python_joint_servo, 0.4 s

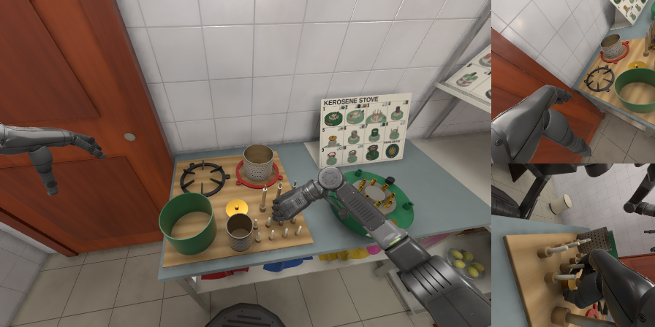R joints 36 29 -43 84 89 -79 -112, 430 -80 28, 30 36 -88, -70 72 6, 17, tips 15 24 124, 15 68 125, 6 44 72, -10 40 64, -21 39 57. L joints -2 68 39 123 83 -95 7, 333 417 313, 1 0 -100, -97 26 -1, 96, tips 15 12 123, 21 -106 124, 4 -106 125, -13 -107 122, -28 -104 102. Torso joints 388. Base. Head 5 45. Camera 72 9 632, 70 6 -71, 9 -100 0
right.servo_j([0.627, 0.512, -0.756, 1.470, 1.560, -1.382, -1.962])
right.gripper.move(0.017)
right.move_thumb(0.015, 0.024, 0.124)
right.move_index(0.015, 0.068, 0.125)
right.move_middle(0.006, 0.044, 0.072)
right.move_ring(-0.010, 0.040, 0.064)
right.move_little(-0.021, 0.039, 0.057)
left.servo_j([-0.035, 1.178, 0.681, 2.151, 1.447, -1.664, 0.120])
left.gripper.move(0.096)
left.move_thumb(0.015, 0.012, 0.123)
left.move_index(0.021, -0.106, 0.124)
left.move_middle(0.004, -0.106, 0.125)
left.move_ring(-0.013, -0.107, 0.122)
left.move_little(-0.028, -0.104, 0.102)
torso.move(0.388)
base.move(0.000, 0.000, 0.000)
head.move(0.087, 0.787)

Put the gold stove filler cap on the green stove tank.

right.servo_j([0.672, 0.538, -0.732, 1.561, 1.585, -1.431, -1.858])
right.gripper.move(0.002)
right.move_thumb(0.016, 0.038, 0.121)
right.move_index(0.016, 0.056, 0.122)
right.move_middle(0.006, 0.044, 0.067)
right.move_ring(-0.010, 0.040, 0.059)
right.move_little(-0.021, 0.040, 0.054)
left.servo_j([-0.035, 1.178, 0.682, 2.150, 1.447, -1.664, 0.119])
